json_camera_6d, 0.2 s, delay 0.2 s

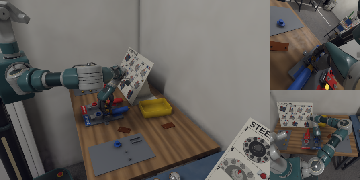R -155 111 1066, 2 89 45, -75 31 -59, 11, tips 14 34 124, 24 61 125, 6 60 124, -10 40 63, -21 39 57. Base. Camera 1530, -1 -89 -46
{"arm": {"position": [-0.155, 0.111, 1.066], "rotation": [0.666, 0.329, -0.670, -0.746, 0.313, -0.588], "gripper": 0.011, "thumb": [0.014, 0.034, 0.124], "index": [0.024, 0.061, 0.125], "middle": [0.006, 0.060, 0.124], "ring": [-0.010, 0.040, 0.063], "little": [-0.021, 0.039, 0.057]}, "base": [0.000, 0.000, 0.000]}

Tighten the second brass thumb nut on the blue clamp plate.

{"arm": {"position": [-0.155, 0.111, 1.063], "rotation": [-0.172, 0.447, -0.878, -0.985, -0.065, 0.160], "gripper": 0.000, "thumb": [0.020, 0.063, 0.111], "index": [0.021, 0.045, 0.119], "middle": [0.005, 0.048, 0.118], "ring": [-0.010, 0.041, 0.058], "little": [-0.021, 0.039, 0.053]}, "base": [0.000, 0.000, 0.000]}
